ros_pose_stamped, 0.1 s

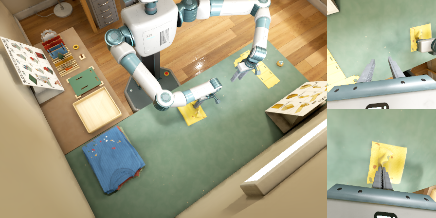R 519 89 31, -1 -34 -94, -3 -94 34, 2. L 519 376 173, -2 -17 -98, -10 -98 17, 50. Base. Camera 897 -388 1452, -31 18 -94, 48 88 1
right_pose: {position: {x: 0.5194, y: 0.0885, z: 0.0309}, orientation: {x: 0.985, y: -0.016, z: -0.002, w: 0.172}}
right_gripper: {position: 0.0024}
left_pose: {position: {x: 0.5186, y: 0.3756, z: 0.1733}, orientation: {x: 0.995, y: -0.050, z: -0.004, w: 0.087}}
left_gripper: {position: 0.0497}
base: {forward: 0.0000, left: 0.0000, turn_left: 0.000}

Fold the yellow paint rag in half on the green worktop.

right_pose: {position: {x: 0.5221, y: 0.0814, z: 0.0360}, orientation: {x: 0.985, y: -0.029, z: -0.005, w: 0.173}}
right_gripper: {position: 0.0006}
